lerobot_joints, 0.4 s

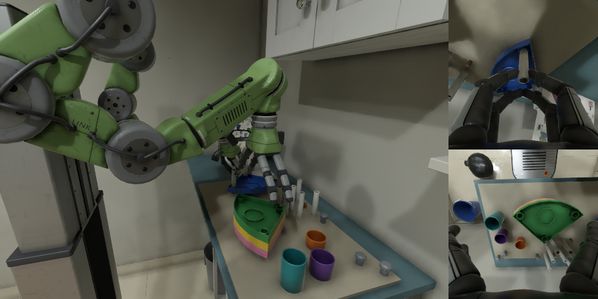R joints -15 -51 96 73 105 165 30, 370 -117 227, 0 0 -100, 0 100 0, 126, tips 18 -101 127, 18 102 129, -18 102 129, -18 -102 129. L joints -1 -25 25 117 128 118 78, 424 243 120, 36 20 -91, -49 87 0, 11, tips 18 13 146, 18 -13 146, -18 -6 143, -18 5 143. Torso joints 838. Base. Camera 147 -586 478, 25 92 -29, 96 -26 0
{"right_j1.pos": -15.5, "right_j2.pos": -50.9, "right_j3.pos": 96.3, "right_j4.pos": 72.9, "right_j5.pos": 104.7, "right_j6.pos": 165.0, "right_j7.pos": 30.2, "right_grip.pos": 100, "right_thumb_x.pos": 18.4, "right_thumb_y.pos": -100.6, "right_thumb_z.pos": 127.2, "right_index_x.pos": 18.4, "right_index_y.pos": 102.3, "right_index_z.pos": 129.0, "right_middle_x.pos": -18.4, "right_middle_y.pos": 102.3, "right_middle_z.pos": 129.0, "right_ring_x.pos": -18.4, "right_ring_y.pos": -102.3, "right_ring_z.pos": 129.0, "left_j1.pos": -1.3, "left_j2.pos": -25.0, "left_j3.pos": 24.9, "left_j4.pos": 116.9, "left_j5.pos": 128.2, "left_j6.pos": 117.6, "left_j7.pos": 77.9, "left_grip.pos": 8, "left_thumb_x.pos": 18.3, "left_thumb_y.pos": 13.4, "left_thumb_z.pos": 145.7, "left_index_x.pos": 18.4, "left_index_y.pos": -13.2, "left_index_z.pos": 146.2, "left_middle_x.pos": -18.4, "left_middle_y.pos": -5.7, "left_middle_z.pos": 142.7, "left_ring_x.pos": -18.4, "left_ring_y.pos": 4.7, "left_ring_z.pos": 142.9, "t1.pos": 838.5, "forward.pos": 0.0, "left.pos": 0.0, "turn_left.pos": 0.0}

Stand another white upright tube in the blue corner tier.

{"right_j1.pos": -15.5, "right_j2.pos": -50.9, "right_j3.pos": 96.3, "right_j4.pos": 72.9, "right_j5.pos": 104.7, "right_j6.pos": 165.0, "right_j7.pos": 30.2, "right_grip.pos": 100, "right_thumb_x.pos": 18.4, "right_thumb_y.pos": -101.3, "right_thumb_z.pos": 127.4, "right_index_x.pos": 18.4, "right_index_y.pos": 101.8, "right_index_z.pos": 129.1, "right_middle_x.pos": -18.4, "right_middle_y.pos": 101.8, "right_middle_z.pos": 129.1, "right_ring_x.pos": -18.4, "right_ring_y.pos": -101.8, "right_ring_z.pos": 129.1, "left_j1.pos": -1.5, "left_j2.pos": -25.1, "left_j3.pos": 24.9, "left_j4.pos": 117.0, "left_j5.pos": 128.1, "left_j6.pos": 117.7, "left_j7.pos": 78.0, "left_grip.pos": 17, "left_thumb_x.pos": 18.3, "left_thumb_y.pos": 20.6, "left_thumb_z.pos": 145.9, "left_index_x.pos": 18.4, "left_index_y.pos": -19.8, "left_index_z.pos": 146.5, "left_middle_x.pos": -18.4, "left_middle_y.pos": -13.7, "left_middle_z.pos": 144.2, "left_ring_x.pos": -18.4, "left_ring_y.pos": 13.1, "left_ring_z.pos": 144.2, "t1.pos": 838.5, "forward.pos": 0.1, "left.pos": -0.1, "turn_left.pos": 0.0}
